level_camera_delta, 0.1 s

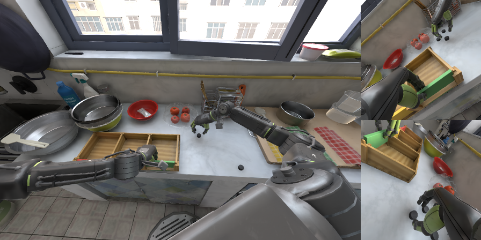R 115 566 464, -1 100 -1, -95 0 31, 39, tips 15 20 124, 24 74 125, 6 74 125, -10 40 66, -22 39 60. L -126 536 260, 3 100 2, -9 2 -100, 3, tips 15 -36 124, 23 -55 126, 6 -54 125, -10 -43 56, -22 -42 51. Base. Head -25 45. Camera 614, 0 71 71, 100 0 0

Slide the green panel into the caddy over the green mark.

R500500500500500500499t500500500i500500500m500500500r500500499l500500500 L499510500500500500497t502473488i497515493m499510495r500500500l501501501 B500500500
